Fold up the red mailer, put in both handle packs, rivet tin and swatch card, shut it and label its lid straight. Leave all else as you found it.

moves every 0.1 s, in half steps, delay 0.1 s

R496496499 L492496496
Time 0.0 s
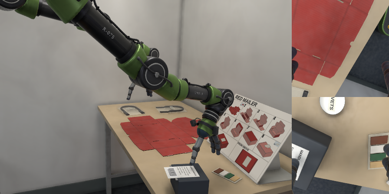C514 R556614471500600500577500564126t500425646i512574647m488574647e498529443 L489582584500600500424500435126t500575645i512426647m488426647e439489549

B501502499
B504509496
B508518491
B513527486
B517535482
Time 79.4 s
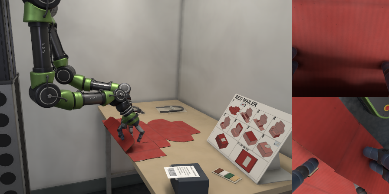C514 R481632550497598520406490534073t500458642i512542643m488553642e399560494 L472636589501600501536500407126t500575645i512425646m488425646e383557599

R555496533517526534500m500481501 L493522498
R555486533519524534500m500477500
R557476532520522536500m500474499 L491522497i500507503
R558468532520522536500m500471499 Lt500496502m500509504
R562460529522522535500m500470498 Li500508503
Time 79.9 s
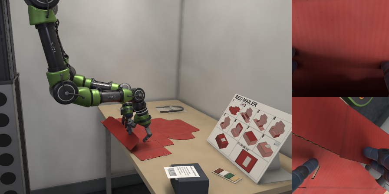C514 R489629556477591534417463542071t500458642i512542643m488550643e412559501 L472637590501600500536500407126t500574645i512424646m488425646e383557599

R560456525522520535500i500496500m500491499 Lm500510504
R561442518526514534500m500508501 Li500509503
R565428513531510532500m500513501 Lt500496502
R567412506533508531500 L489520497i500509503m500510504
R572400502535506531500 Li500509503
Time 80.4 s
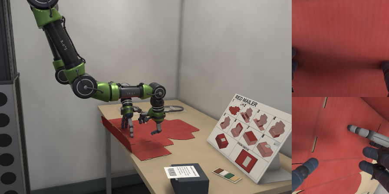C514 R502618561460575552434437541064t500458642i512541643m488537643e431554507 L472637590500600500536500407126t500575646i512425646m488425646e383557599

R570392496534506529500m500503500 Lm500510504
R567388493534504529500
R561386487535502524500 Lm500511503
R557384482536500520500
R555386474537500516500
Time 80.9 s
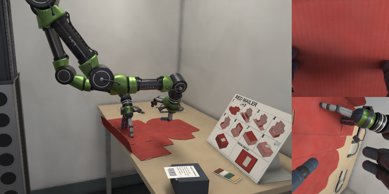C514 R515595560450551570450417524066t500458642i512541643m488541643e450544506 L472636590500600500536500407126t500575646i512426646m488425646e383557599

R553386470535498512500
R552386465535498510500 Li500508503m500511504
R550386461535498510500
R546388454533498510500 Lt500496501
R544392452531498511500 Li500509503
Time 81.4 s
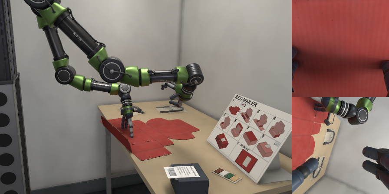C514 R526571554445528579457410502066t500458642i512541643m488541643e462535501 L472636590501600500536500407126t500575646i512426646m488425646e383557599

R535410457526498509500
R524430465521498506500
R512458479
Lt500496502m500512504
R499494498503500501500 Li500509504
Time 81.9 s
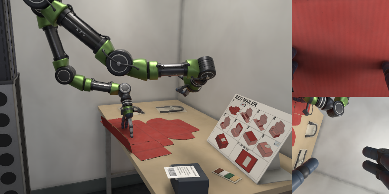C514 R532555546444512582461409487066t500458642i512541643m488541643e471527496 L472637590500600501536500407126t500575645i512426646m488425646e383557599

hold
hold
hold
Lm500512504
hold
R498498501 Li500510503
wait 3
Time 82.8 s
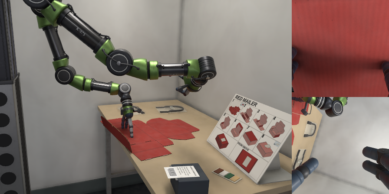C514 R532554546444512582462409487066t500458642i512541643m488541643e471527496 L472636590500600501536501407126t500575645i512426647m488426646e383557599

L490518495
L488516495
L486512494498504501500
L483510493i500509503m500512505
R496498499 L480510492498506501500
L480510492499506503500i500508502m500511504
L480512492496506501500m500510503
L483512493496506501500i500505501m500509502
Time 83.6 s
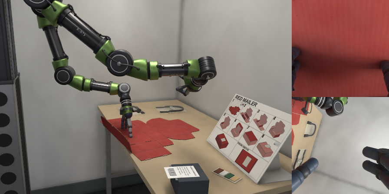C514 R532554546444511582462408487066t500458642i512541643m488541643e470527496 L471636589500600501533501406126t500574646i512430648m488429648e381558599

L484512495i500503501m500507502
Lt500498501i500502501
Li500501501m500506502
Lt500499501i500500501m500505502
hold
Li500499500m500504501
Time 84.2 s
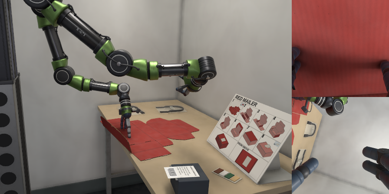C514 R532554546444511582462408487066t500458642i512541643m488541643e470527496 L470636588500600501531501405126t500573647i512429648m488429648e381558599

Lt500500499
L489512499i500498499m500503501
L487512498499502503500t500501499m500503501
L485512499498504501500i500498499m500502501
L482510497498506501500i500498499
L480512498496508501500i500498499
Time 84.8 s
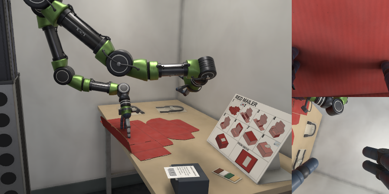C514 R533554546444511582462408487066t500458642i512541643m488541643e470527496 L469636588500600501530501404126t500575645i512428647m488428647e380558598

L478512497496510501500i500498499m500502500
L479512498498510501500
L479512498498508501500m500502501
L479510498498508501500m500502501
L478512497498510501500
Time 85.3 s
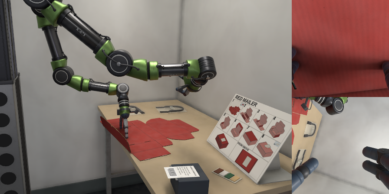C514 R532554546444511582462408487066t500458642i512541643m488541643e470527496 L467636587501600501524501403126t500576645i512425646m488427646e379558598

L480512498498510501500i500501501m500502501
L482512497t500498501
Li500502501
L485512500499502503500i500503501
Lt500497502
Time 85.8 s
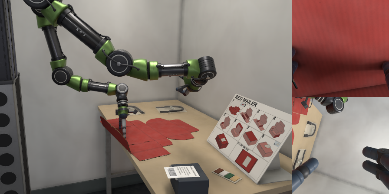C514 R532554546444511582462408487066t500458642i512541643m488541643e470527496 L466637587501600501519500402126t500576645i512424646m488425646e378558598

Li500504502
hold
hold
L492500501t500496502i500504502
L485502499
L480500496498498501500t500496501i500505501
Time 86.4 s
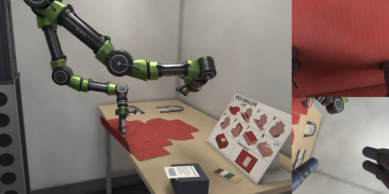C514 R532554546444511582462408487066t500458642i512541643m488541643e470527496 L465636587500600500518500402126t500576645i512425646m488426646e378558598

L475500493498496501500t500496501
L472500492498494501500m500502501
L472500492500492500500
L472502492500492500500t500500499i500500501
L470502493500492500500i500499500
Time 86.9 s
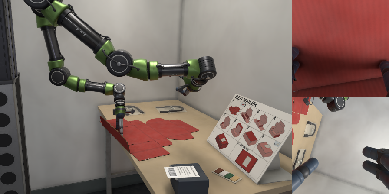C514 R532554546443511582462408487066t500458642i512541643m488541643e470527496 L461636585500600500521500402126t500572647i512429647m488427647e374559598

L470502491498494501500t500501499m500500501
L470502491498492501500t500502500m500499500
L472502490498492501500t500502500
L472502492500492500500i500499500
L470502491t500501500m500501500
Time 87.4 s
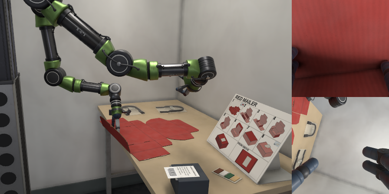C514 R532554546443511582462408487066t500458642i512541643m488541643e470527496 L456636584499600500526500403126t500574646i512427647m488426647e367560597

L470502491
L472504490
L472504490
L476504491m500501500
L479504494i500500499
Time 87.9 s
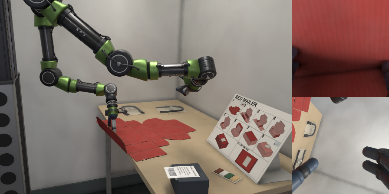C514 R532554546444511582462408487066t500458642i512541643m488541643e470527496 L451636582500600500528500404126t500575646i512426647m488426647e362560597

L486502496m500501499
hold
hold
Lt500500499
Lm500499500
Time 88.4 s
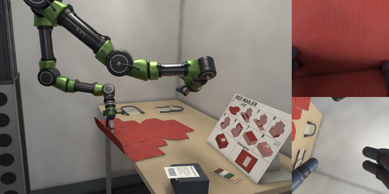C514 R533554546444511582462408487066t500458642i512541643m488541643e471527496 L448636581499600500528500404126t500575646i512426646m488427646e359560597

Li500500501m500499501
R496500501
R496502501
R496506501e504502501 Lt500500501e502508499
R498510501e504508501 Le500514500
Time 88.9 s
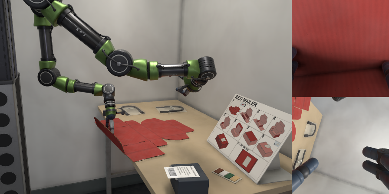C514 R532555546444511582462408487066t500458642i512541643m488541643e470527496 L448636581499600500528500404126t500575645i512426647m488426647e359560597

R498516501e504514501 Le498520501
R498520501e504518501 Le498524501
R496524501e503524501 Lt500499500e497528499
R496528501e503528501 L498500501e496532499
R496532501e503532501 Li500501500e496536499
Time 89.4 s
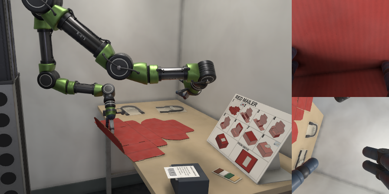C514 R533560546443511582462408487066t500458642i512541643m488541643e471532496 L448636581499600500528500404126t500575646i512426647m488426647e358565597

R496538501e504536501 Le496540499
R496542501e504540501 Lm500501500e496544499
R496544501e504544501 Le498546501
R498546501e504546501 Le498550501
R498550501e504548501 Le500552500
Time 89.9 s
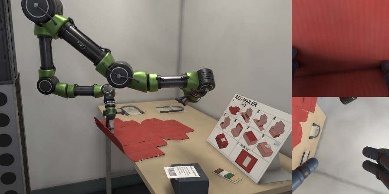C514 R532569546443511582462408487066t500458642i512541643m488541643e471541496 L448636581499600500528500404126t500575645i512426646m488426646e357574597

R498552501e504550501 Le500554500
R496554501e503550501 Le502554499
R496556501e503550501 Le504554499
R496558501e503550501 Le504554501
R496558501e504550501 Li500502501e506554500
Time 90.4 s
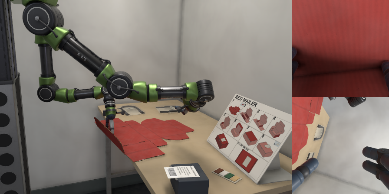C514 R532579546443511582462408487066t500458642i512541643m488541643e471550496 L448636581499600500528500404126t500575645i512426646m488426646e357583597

R498558501e504550501 Le508554499
R498556501e504550501 Le508554499
R498554501e504550501 Le511554501
R498552501e503550501 Le513554500
R496552501e503550501 Le513554500
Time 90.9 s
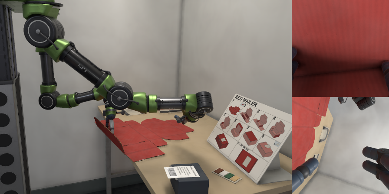C514 R533591546443511582462408487066t500458642i512541643m488541643e471561496 L448636581500600500528500404126t500575645i512426647m488426646e358594597

R496550499e503550501 Lm500501501e515554500
R496550499e503550501 Le515552501
R498548501e503548501 Le517552501
R498546501e503548501 Le519552500
R498544501e503550501 Le519552500
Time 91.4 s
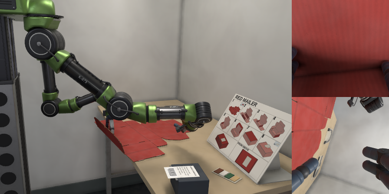C514 R532603546443511582462408487066t500458642i512541643m488541643e471574496 L448636581499600500528500404126t500575645i512426647m488426647e361607597

R496540501e503550501 Lt500500501m500501500e521552500
R496538501e503548501 Le521550500
R496532501e503540501 Le519542500
R498528501e503530501 L498502501e515534501
R498524501e504522501 Le513526500
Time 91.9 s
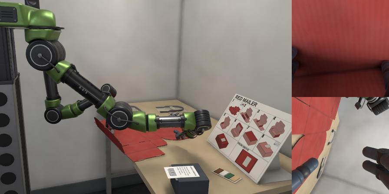C514 R532611546443512582462408487066t500458642i512541643m488541643e471584496 L448636581500600500528500404126t500575646i512426647m488426647e365616597

R498520501e504518501 Lt500500499e511522501
R498516501e503514501
R496510501
hold
R496502499
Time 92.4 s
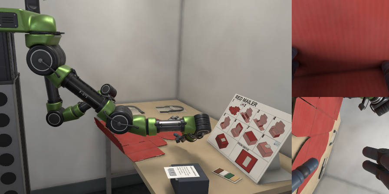C514 R533614546444511582462408487066t500458642i512541643m488541643e471587496 L448636581499600500528500404126t500575645i512426647m488426647e367619597

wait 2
Lt500499500
Lm500500499
Li500501501
hold
L496502501499500496500m500500501
L496504501502500493500t500500501
L494504500503500489500m500500501
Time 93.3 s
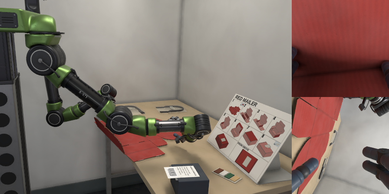C514 R532615546444511582462408487066t500458642i512541643m488541643e471587496 L448636581500600500528500404126t500575645i512426647m488426646e366620597

L494506500504500486500
L494508500503500484500i500501500
L494508500505500484500
L495508497505500484500
L494508500505500484500
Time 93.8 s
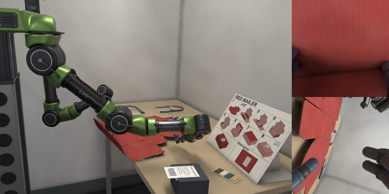C514 R532615546444511582462408487066t500458642i512541643m488541643e471587496 L448637581509600503528501404126t500575646i512426647m488426647e361620597

L496508499505500484500i500501500
L496508499505500484500
L496508499505500484500
L496508499506500486500t500500499m500500499
L496508499506500486500
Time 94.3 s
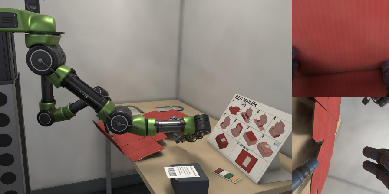C514 R532615546444511582462408487066t500458642i512541643m488541643e471587496 L448638580520598507528502404126t500575646i512426646m488426647e353619597

L496508499504500486500
L496506499504500486500m500501500
R498498501
Lm500501501
Lt500499501i500502501
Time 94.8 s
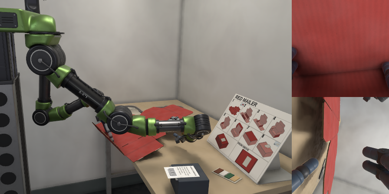C514 R532614546444511582462408487066t500458642i512541643m488541643e471587496 L447639580529595511529502404126t500575645i512426646m488426646e346619598

hold
hold
hold
Lm500502501
Rt500497502i500503502m500503502
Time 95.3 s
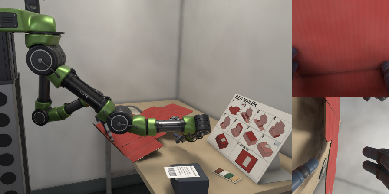C514 R532614546444511582462408487066t500458642i512541643m488541643e471587496 L447639580529595511529502404126t500575645i512426646m488426646e346619598

Rt500487505i500513505m500513505
Rt500478505i500520505m500519505
Rt500475502i500526502m500526502
Rt500480499i500517500m500517500
Ri500513499m500513499
Rt500495499i500506499
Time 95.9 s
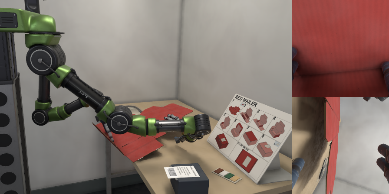C514 R532615546444511582462408487121t500430646i512568647m488568647e471587496 L447639580529595511529502404126t500575645i512426647m488426647e346619598

Rt500498500
Rt500502500i500498500m500498500
R499502511497496503500t500512500i500489500m500488500
R502506520496492506500t500512500i500488500
R504510539491488511500t500511500i500489500m500490500 Lm500502501
R501514550490484514500t500511500i500490500m500490500
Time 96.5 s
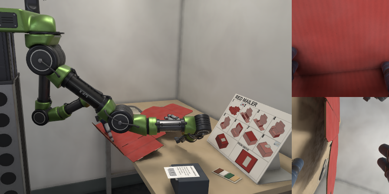C514 R533615547442511581464408487112t500435646i512564647m488564647e472585497 L447639580529595511529502404126t500575646i512426647m488426647e346619598

R495516556488484514500t500511500i500489500m500489500
R488516554489486512500t500511500i500489500m500489500
R481514552492490507500t500511500i500489500m500490500
R475512552t500511500i500489500m500489500e502488533
R471512553t500511500i500489500m500489500e473544528
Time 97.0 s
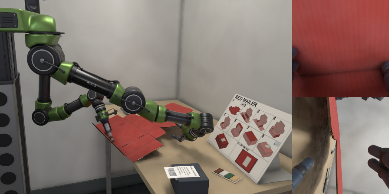C514 R532618558433510574474404490082t500450646i512549647m488549647e484566504 L447639580529595511529502404126t500575645i512426647m488426647e346619598

R467510555t500511500i500489500m500489500e462568525
R468506557t500504499i500497499m500498499e462560525
R466506557t500514497i500489498m500489498
R468504552t500502500i500498500m500498500
R474502542t500512498i500490499m500490499
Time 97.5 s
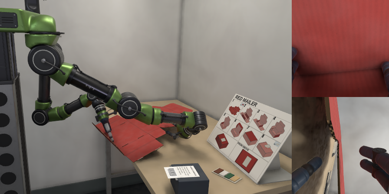C514 R526621569432511573474404491055t500464645i512536646m488537646e477576510 L447639580529595511529502404126t500575645i512426647m488426647e346619598

R480500530t500496501i500501501m500501501
hold
hold
Ri500502500 Lm500502500
hold
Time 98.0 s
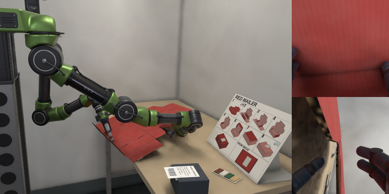C514 R523621575432511573474404491051t500465645i512533647m488534647e474580512 L447639580529595511529502404126t500575645i512426647m488426647e346619598

hold
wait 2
R497498499
hold
Lm500501501
R497498499
